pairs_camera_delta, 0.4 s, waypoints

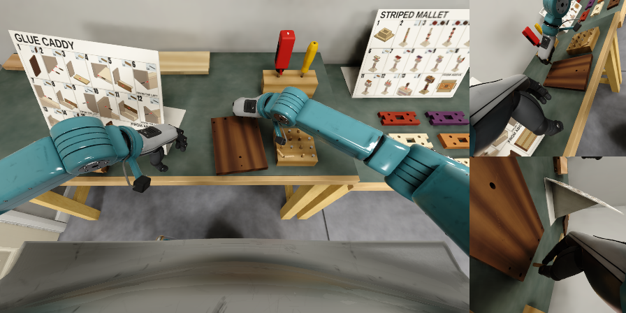R 41 -152 668, 11 -20 97, -99 -15 8, 0, tips 15 39 125, 16 58 125, 7 44 68. L -157 1 515, 0 47 89, -50 77 -40, 52, tips 15 -14 124, 21 -80 125, 4 -81 125. Base. Head 0 62. Camera 1384, 0 -47 -88

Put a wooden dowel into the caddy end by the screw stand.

R: position x=-17 y=+0 z=+14 rotation rx=+0.0 ry=-0.2 rz=+0.3 thumb thumb_x=+0 thumb_y=+4 thumb_z=-1 index index_x=+1 index_y=-4 index_z=-1 middle middle_x=+0 middle_y=+0 middle_z=-1 | L: position x=+1 y=+0 z=+0 grip=+1 thumb thumb_x=+0 thumb_y=+1 thumb_z=+0 index index_x=+0 index_y=+0 index_z=+0 middle middle_x=+0 middle_y=+1 middle_z=+0 | base forward=-1 left=+0 turn_left=+0.0
